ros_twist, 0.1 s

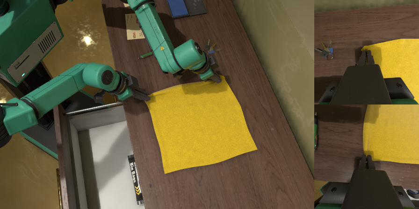R 494 85 268, 38 41 -83, 73 -68 0, 5. L 669 275 268, 38 39 -84, 73 -69 1, 4. Camera 760 -291 1163, -22 37 -90, 85 52 1

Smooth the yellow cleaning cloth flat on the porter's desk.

right_twist: {linear: {x: -0.072, y: -0.007, z: 0.049}, angular: {x: -0.05, y: 0.06, z: -0.09}}
right_gripper: {position: 0.000}
left_twist: {linear: {x: -0.067, y: -0.016, z: 0.057}, angular: {x: 0.00, y: 0.00, z: 0.00}}
left_gripper: {position: 0.000}
